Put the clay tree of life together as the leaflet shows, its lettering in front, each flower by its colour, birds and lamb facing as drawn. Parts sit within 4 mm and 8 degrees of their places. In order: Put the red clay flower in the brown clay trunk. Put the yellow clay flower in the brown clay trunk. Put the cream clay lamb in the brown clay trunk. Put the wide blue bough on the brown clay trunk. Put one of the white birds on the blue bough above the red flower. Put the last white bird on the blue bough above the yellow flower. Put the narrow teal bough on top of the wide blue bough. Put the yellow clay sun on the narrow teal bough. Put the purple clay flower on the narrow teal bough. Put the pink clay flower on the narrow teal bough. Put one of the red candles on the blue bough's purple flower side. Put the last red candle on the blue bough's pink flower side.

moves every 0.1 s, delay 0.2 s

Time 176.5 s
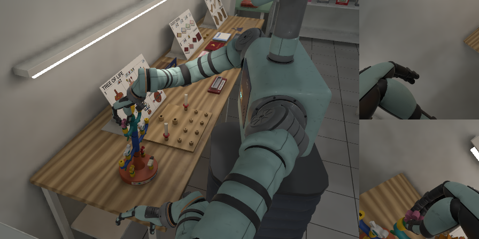C536 R449650447500600500403500523012t512527605i518551606m503551606e502633505 L469679365459591504591542491081t513510603i518411604m503410605e509606300

hold
hold
hold
hold
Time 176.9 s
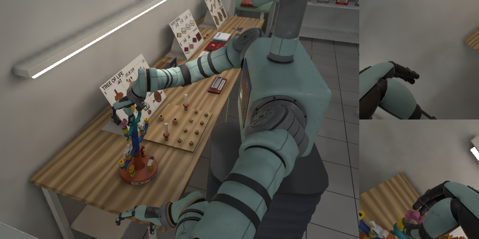C536 R449650447500600500403500523029t512519605i518560606m503560606e502633505 L469679365459591504591542491081t513510603i518411604m503410605e509606300

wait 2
R501497501
R502494501
R502489501
R501485501
R500480505500501500500
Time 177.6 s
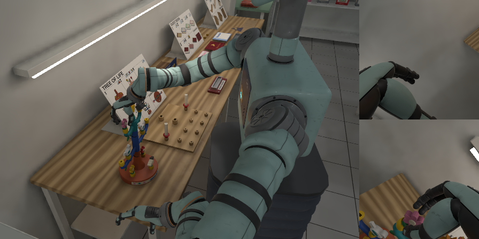C536 R449649447500600500403500523031t512518605i518562606m503561606e502632505 L469679365459591504591542491081t513510603i518411604m503410605e509606300

R498474512e495490503
R497470522500501500500e497485513
R496467533e498471528
R498471542500501500500e504472535
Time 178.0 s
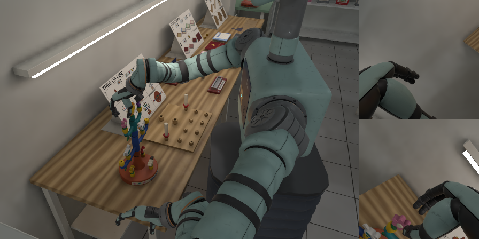C536 R448641449500600500403500524031t512518605i518562606m503561606e500629506 L469679365459591504591542491081t513510603i518411604m503410605e509606300

R500479548500502500500e512486533
R503489551e520499530
R505499552501501500500e526508529
R507506551501502500500e530512527
